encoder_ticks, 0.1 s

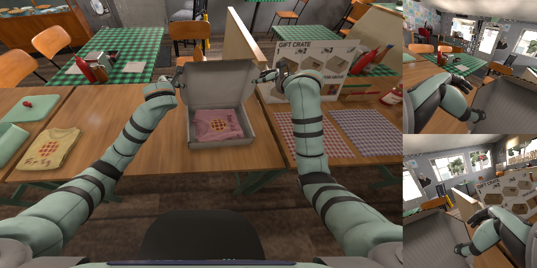R joints 39 25 3 106 45 -83 104, 640 -230 227, 56 65 -51, 75 -66 -2, 49, tips 13 9 105, 18 70 105, 4 70 105. L joints 47 19 -25 112 25 -106 147, 603 90 229, 69 -51 -51, -59 -81 1, 49, tips 13 -9 105, 18 -70 105, 3 -70 105. Torso joints 230. Base. Head 0 47. Camera 145 -1 543, 57 0 -82, 0 -100 0
2494,2334,2080,3255,2558,1101,3228,49,13,9,105,18,70,105,4,70,105,2587,2266,1759,3328,2334,837,3724,49,13,-9,105,18,-70,105,3,-70,105,230,0,0,2048,2048,2583

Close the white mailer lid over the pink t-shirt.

2491,2364,2098,3255,2626,1102,3194,49,13,9,105,18,70,106,4,71,105,2576,2293,1779,3362,2378,850,3691,49,13,-9,105,18,-70,105,3,-70,105,230,0,0,2048,2048,2583
